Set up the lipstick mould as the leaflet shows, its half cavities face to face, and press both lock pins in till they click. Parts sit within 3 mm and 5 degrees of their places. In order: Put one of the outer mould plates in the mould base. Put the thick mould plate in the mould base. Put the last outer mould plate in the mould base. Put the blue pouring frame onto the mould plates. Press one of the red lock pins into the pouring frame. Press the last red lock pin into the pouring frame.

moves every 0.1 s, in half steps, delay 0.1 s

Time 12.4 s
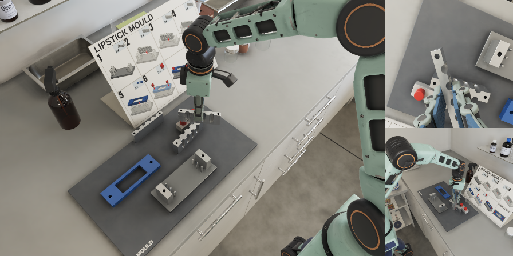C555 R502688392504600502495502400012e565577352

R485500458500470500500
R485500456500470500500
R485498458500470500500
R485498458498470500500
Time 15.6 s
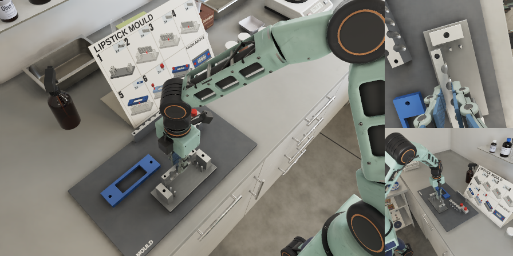C555 R489698359500600506572505431012e558576348

R500506500
R500506500
R500506498
R500504498
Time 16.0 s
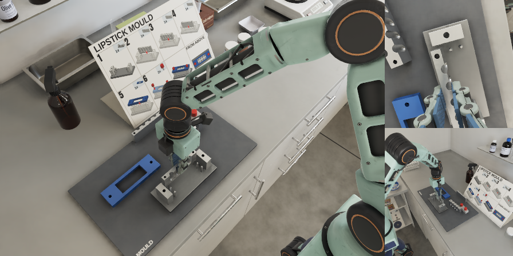C555 R489700359500600506572505431012e558577348

R500504500
hold
hold
hold
R500502500
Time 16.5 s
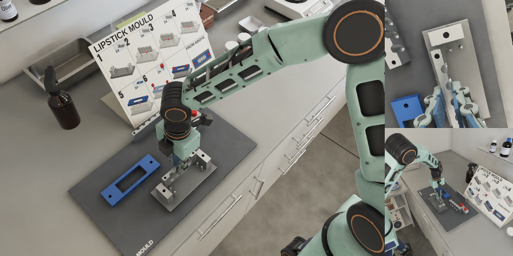C555 R489700359500600506572504431012e558577349

R500504500
R500508500
R500510500
R500512500
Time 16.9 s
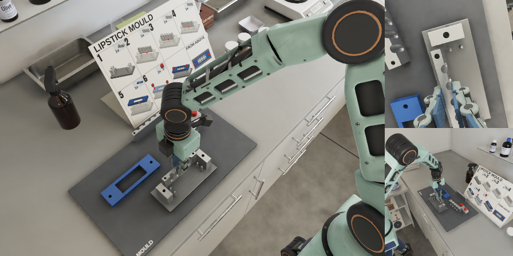C555 R489702359500600506572504431012e557578349

R500512500
R500512500
R500510500
R500508500
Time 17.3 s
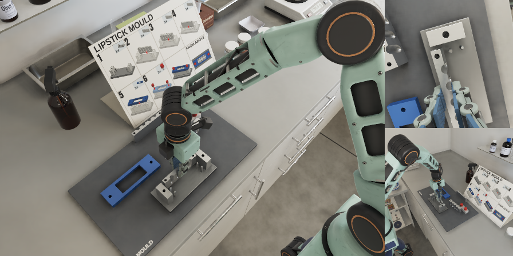C555 R489705359500600506572504431012e556579350

R500506500
hold
hold
R500500500500500500528
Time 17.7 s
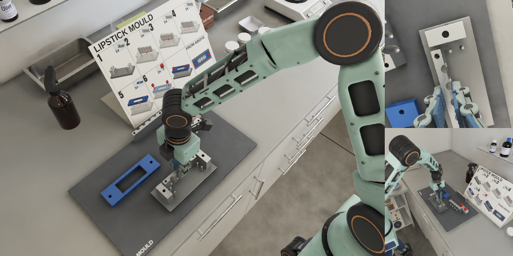C555 R489706359500600506572504431012e555580350

hold
hold
hold
hold
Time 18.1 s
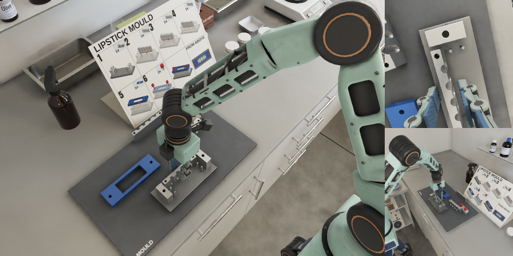C555 R489706359500600506572504431040e555580350

hold
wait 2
R500488498
R500472498
R500458500
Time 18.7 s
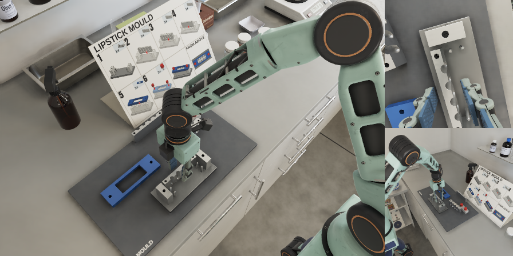C555 R489703359500600506572504431040e556578349

R500450508e524484493
R506458528498498498500
R509472551498494498500
R511488564498494500500
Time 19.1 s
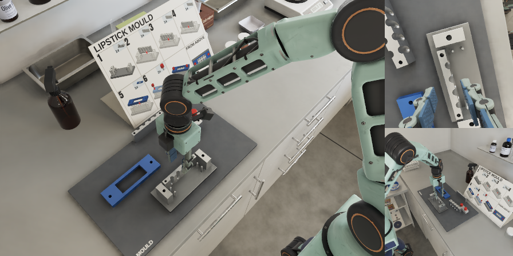C555 R490694363500600506573504432040e561576350

R511496570498494500500
R509502570500494500500
R509502570500494498500
R511502570500494498500
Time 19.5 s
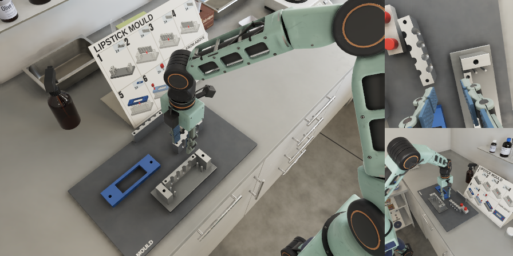C555 R493693380500600504577503436040e564581356

R513502572500494500500
R510514557500496500500
R508526541500496500500
R502530521
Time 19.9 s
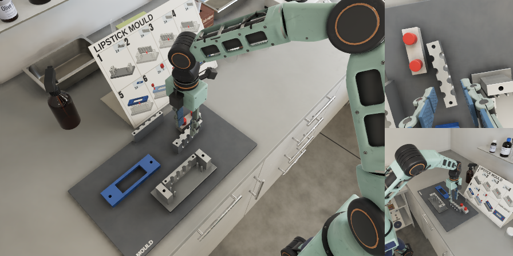C555 R495696392501600504579502439040e565586363

R501528506
R500518498
hold
hold
